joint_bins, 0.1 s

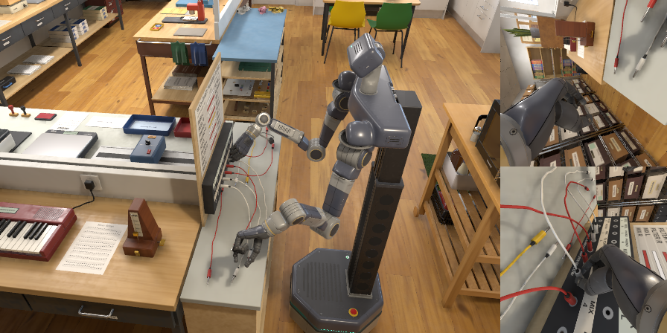R joints -4 23 7 91 38 -76 -105, 579 -105 106, 70 0 -71, 1 100 1, 0, tips 17 36 124, 16 57 124, 7 44 64, -10 42 57, -22 41 51. L joints 52 29 0 103 25 -80 -81, 444 562 186, 25 66 -71, -93 36 0, 12, tips 15 -27 124, 15 -67 125, 6 -43 74, -10 -40 66, -22 -39 60. Torso joints 664. Base. Camera 316 1390 1222, 9 -79 -61, -99 -11 -1

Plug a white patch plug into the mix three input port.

128 128 128 128 128 128 128 0 127 118 131 126 138 131 128 127 129 128 127 129 128 128 128 128 128 128 128 128 128 128 34 128 128 128 128 128 128 128 128 128 128 128 128 128 128 128 128 128 128 128
